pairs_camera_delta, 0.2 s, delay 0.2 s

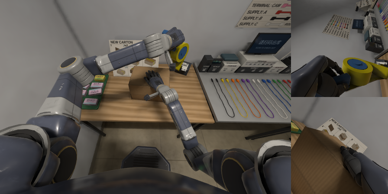R 41 -74 685, -14 16 98, -27 -95 11, 29, tips 52 105 74, 27 143 97, 5 154 102, -18 145 97, -40 123 85. L 150 -277 526, 9 -25 97, -83 51 21, 15, tips 20 -27 124, 23 -60 126, 2 -53 124, -10 -49 119, -22 -45 104. Base. Head 3 56. Camera 1435, 0 -56 -83

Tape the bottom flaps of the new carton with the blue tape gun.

R: position x=+1 y=+6 z=+6 rotation rx=-1.7 ry=+0.6 rz=-0.4 grip=-3 thumb thumb_x=+0 thumb_y=-1 thumb_z=+2 index index_x=-1 index_y=-3 index_z=+3 middle middle_x=-1 middle_y=-3 middle_z=+3 ring ring_x=+0 ring_y=-1 ring_z=+2 little little_x=+0 little_y=+0 little_z=+0 | L: position x=+58 y=+10 z=-20 rotation rx=+1.8 ry=-4.7 rz=+24.2 grip=-15 thumb thumb_x=-2 thumb_y=-39 thumb_z=-17 index index_x=-2 index_y=+15 index_z=-5 middle middle_x=+4 middle_y=+12 middle_z=-7 ring ring_x=+0 ring_y=+7 ring_z=-4 little little_x=+2 little_y=+2 little_z=-1 | base forward=+0 left=+0 turn_left=+0.0
